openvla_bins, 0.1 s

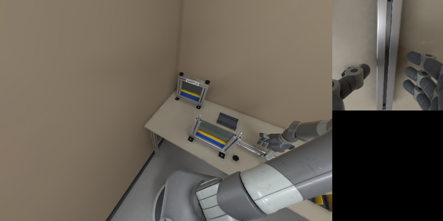R 675 272 764, 4 62 79, 56 -66 49, 63, tips 0 -44 176, 30 42 178, 0 42 178, -30 43 178. Base. Camera 821, 0 -65 -76

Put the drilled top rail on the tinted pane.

128 133 134 127 127 129 91 128 131 128 128 124 128 128 124 128 128 124 128 128 128 128
